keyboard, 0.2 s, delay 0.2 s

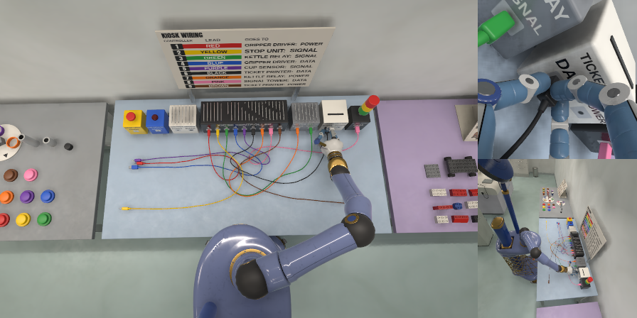R 391 1209 455, 0 43 90, 89 -42 20, 8, tips 0 -16 144, 2 0 139, -14 11 146. Base. Camera 1264, 0 97 26, 100 0 0

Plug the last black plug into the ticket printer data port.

> r18 s16 e1 z5 thumb 0 -2 0 index 2 1 0 middle -2 1 -1
